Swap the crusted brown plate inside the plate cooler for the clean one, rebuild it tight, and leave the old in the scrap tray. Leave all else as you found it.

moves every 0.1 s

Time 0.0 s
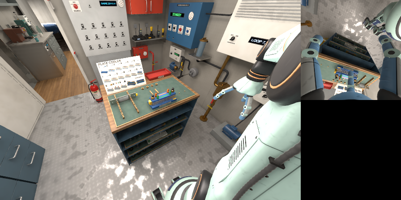C543 R605589339499600500408499460142t500418647i571541647m429541647e552509274 E477544

hold
R500496501
R499489501e500489499
R499481501501500500500e501478499
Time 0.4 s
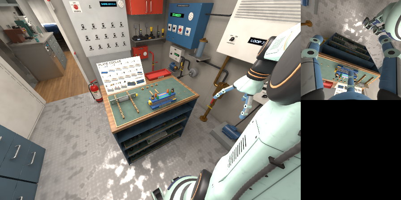C543 R605588340499600500408499460142t500418647i571541647m429541647e552510275 E477544

R499478503e502473499
R499483502e503476500
R501490499499500500500e503483500
R501497497
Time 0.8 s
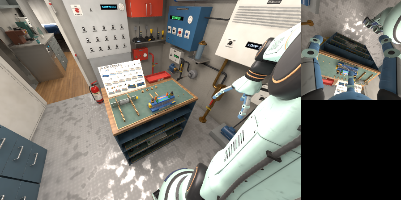C543 R605589340499600500408499460142t500418647i571541647m429541647e553508274 E477544

hold
hold
R501498499500500500500
R500499501
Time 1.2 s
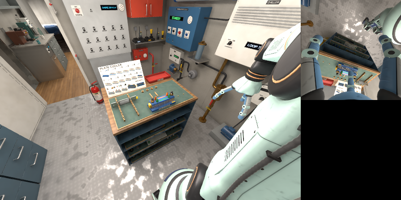C543 R605589340499600500408499460142t500418647i571541647m429541647e552508275 E477544

hold
B503497500
B507492501
B511488502
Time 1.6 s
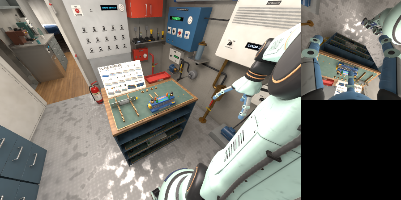C543 R605589340499600500408499460142t500418647i571541647m429541647e552508275 E477544

B515483503
B519479503
B522475503
B525473504
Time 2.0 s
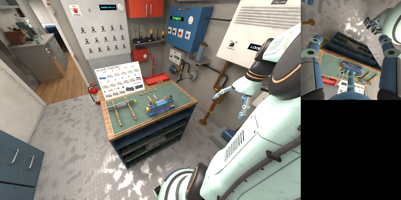C543 R605589340499600500408499460142t500418647i571541647m429541647e552508273 E477544

B528470505
B530467505
B531465505
B533463505
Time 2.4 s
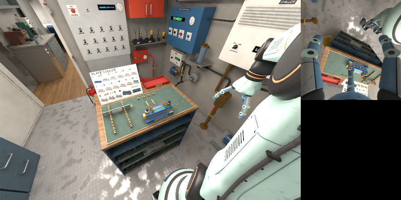C543 R605589340499600500408499460142t500418647i571541647m429541647e551508272 E477544

B533463505
B533463505
B533464505
B532465505
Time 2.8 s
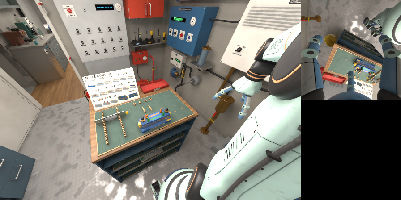C543 R605589340499600500408499460142t500418647i571541647m429541647e551508272 E477544

B531466505
B529468505
B526471504
B523475504
